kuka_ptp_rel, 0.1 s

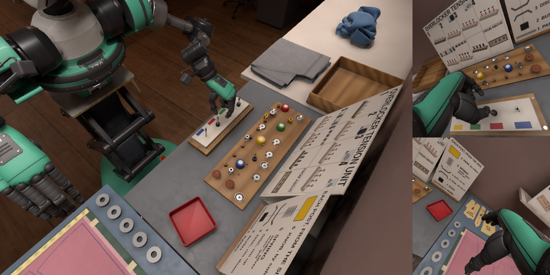R joints 88 75 -47 123 -101 93 -137, 451 -280 1122, 0 0 -100, 100 0 0, 96, tips 15 -12 123, 21 106 124, 4 106 125, -13 107 122, -28 104 102. L joints 38 51 -33 130 31 -95 68, 474 197 916, 4 -10 -99, -95 -32 -1, 14, tips 15 -26 124, 15 -67 126, 7 -43 72, -10 -40 64, -21 -39 58. Torso joints 230. Base. Camera 793 -237 1525, -39 43 -81, 76 65 -3

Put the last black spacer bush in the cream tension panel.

R: PTP_REL {A1 0.04, A2 0.04, A3 0.04, A4 0.11, A5 0.05, A6 0.05, A7 0.07}
L: PTP_REL {A1 2.97, A2 -3.46, A3 -1.48, A4 -4.90, A5 -2.16, A6 -0.99, A7 0.37}
L: GRIP(14.2)
L: SET_middle({middle_x -1.0, middle_y 0.1, middle_z 1.3})
L: SET_ring({ring_x 0.0, ring_y 0.0, ring_z 1.5})
